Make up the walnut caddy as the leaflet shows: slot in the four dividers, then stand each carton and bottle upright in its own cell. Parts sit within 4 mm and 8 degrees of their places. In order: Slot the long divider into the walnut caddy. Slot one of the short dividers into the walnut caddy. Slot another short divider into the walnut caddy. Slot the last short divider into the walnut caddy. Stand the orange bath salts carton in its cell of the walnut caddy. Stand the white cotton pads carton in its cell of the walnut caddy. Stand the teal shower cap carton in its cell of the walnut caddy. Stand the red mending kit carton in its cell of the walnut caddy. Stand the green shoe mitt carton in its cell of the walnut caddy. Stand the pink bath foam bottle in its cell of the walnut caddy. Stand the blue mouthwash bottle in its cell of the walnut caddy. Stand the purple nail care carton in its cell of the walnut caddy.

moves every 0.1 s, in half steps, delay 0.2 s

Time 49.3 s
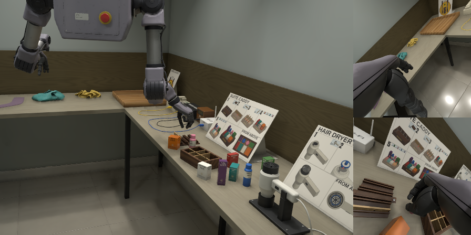C516 R516639691502600499600498505009t515535625i522559626m505558625r489540566l473538559e479574609 L306587754500600500503500400096t515512623i526395624m505394625r484394622l460398603e326559654

R473556562502466503500
R486546530501482502500
R494530509
hold
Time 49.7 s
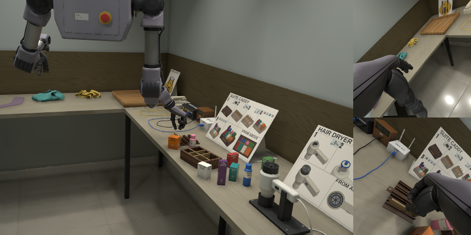C516 R508649708501600499593500536009t515535625i522559626m505558625r489540566l473538559e474576621 L306587754500600500503500400096t515512623i526395624m505394625r484394622l460398603e326559654

hold
hold
R501520502501498502500t500499500i500501500m500502501
R501538502t500498500
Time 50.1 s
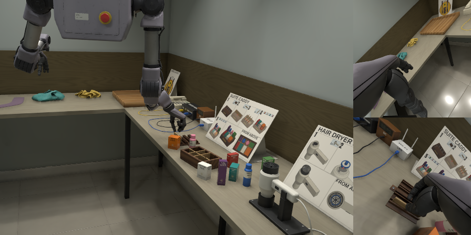C516 R507651709501600500593500537009t515535625i522559626m505558625r489540566l473538559e474576623 L306587754500600500503500400096t515512623i526395624m505394625r484394622l460398603e326559654

R500536500
R500526500i500501500m500501500
R500514500
hold
